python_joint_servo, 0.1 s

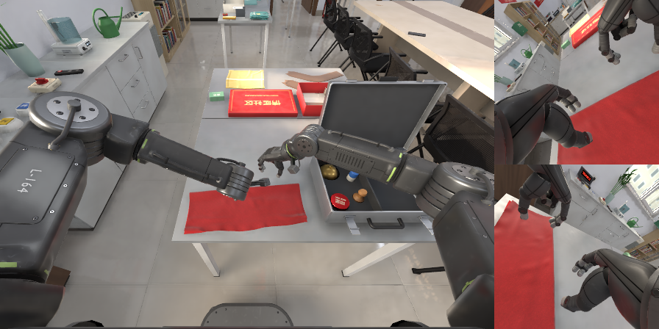R joints 68 38 -85 91 78 -47 -8, 544 -82 893, -3 -2 -100, 52 85 -4, 45, tips 12 11 105, 20 68 105, 6 69 106, -9 34 55, -18 33 50. L joints 93 17 -122 111 49 -79 127, 469 45 892, -3 0 -100, -94 -33 3, 45, tips 13 -10 104, 20 -68 105, 5 -68 105, -8 -33 55, -18 -33 50. Torso joints 759. Base. Head 0 50. Camera 132 -1 1424, 64 0 -77, 0 -100 0
right.servo_j([1.184, 0.670, -1.475, 1.585, 1.353, -0.824, -0.133])
right.gripper.move(0.045)
right.move_thumb(0.012, 0.011, 0.105)
right.move_index(0.020, 0.068, 0.105)
right.move_middle(0.006, 0.069, 0.106)
right.move_ring(-0.009, 0.034, 0.055)
right.move_little(-0.018, 0.033, 0.050)
left.servo_j([1.629, 0.301, -2.128, 1.946, 0.849, -1.385, 2.213])
left.gripper.move(0.045)
left.move_thumb(0.013, -0.010, 0.104)
left.move_index(0.020, -0.068, 0.105)
left.move_middle(0.005, -0.068, 0.105)
left.move_ring(-0.008, -0.033, 0.055)
left.move_little(-0.018, -0.033, 0.050)
torso.move(0.759)
base.move(0.000, 0.000, 0.000)
head.move(0.000, 0.871)

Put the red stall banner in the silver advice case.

right.servo_j([1.191, 0.579, -1.442, 1.423, 1.535, -0.847, -0.455])
right.gripper.move(0.046)
right.move_thumb(0.013, 0.010, 0.105)
right.move_ring(-0.009, 0.034, 0.054)
right.move_little(-0.018, 0.033, 0.049)
left.servo_j([1.668, 0.153, -2.146, 1.794, 0.967, -1.371, 2.274])
left.move_little(-0.017, -0.033, 0.050)
torso.move(0.755)
